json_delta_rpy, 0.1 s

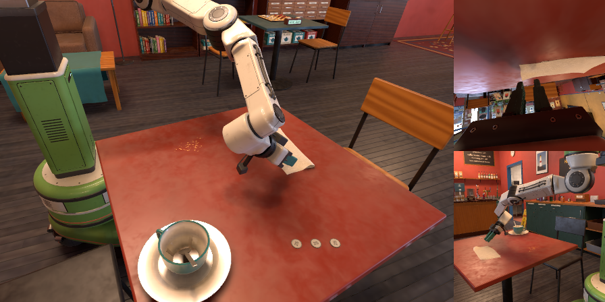R 591 -586 792, 77 15 -62, -19 98 0, 20. Camera 197 -1071 1249, 31 75 -59, 93 -36 3

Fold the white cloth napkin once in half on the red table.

{"arm": {"position": {"x": 0.0, "y": -1.8, "z": -2.9}, "rotation": {"roll": -0.1, "pitch": -0.7, "yaw": 1.0}}}
